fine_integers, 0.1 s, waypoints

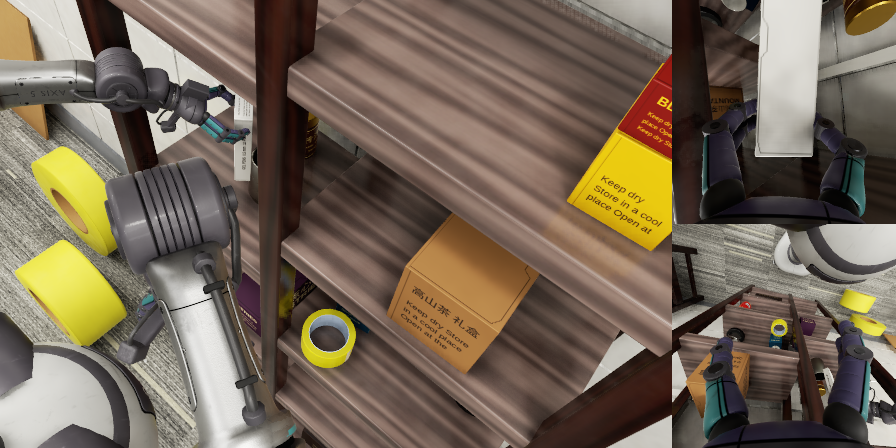R 173 -88 242, 0 0 -100, -31 95 0, 83, tips 0 -50 96, 8 49 97, -8 49 97. L 463 170 108, 70 -49 -52, 66 73 18, 38, tips 0 26 95, 8 -24 97, -8 -24 96. Camera 67 -277 705, 49 31 -82, 65 -75 10
17287,-8788,24169,-4897,31013,24,8320,0,-4983,9610,760,4900,9687,-760,4899,9687,46272,16995,10808,8582,19472,-2412,3790,0,2561,9530,760,-2351,9664,-760,-2368,9647

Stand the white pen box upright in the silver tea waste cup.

17266,-8745,24190,-4690,31095,25,8320,0,-4982,9610,760,4898,9687,-760,4898,9687,49982,18407,10011,6621,19573,-2774,2359,0,-1012,7682,760,938,8169,-760,913,8245
